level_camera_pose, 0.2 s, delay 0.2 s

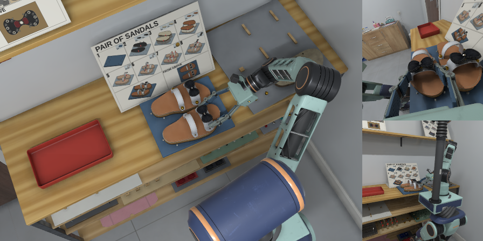R 35 1350 606, -79 50 -36, -41 0 91, 74. Base. Camera 1428, -5 92 40, 100 5 0
R509837401421550464459500591074 B500500500

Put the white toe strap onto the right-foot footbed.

R509838402421550464459500591067
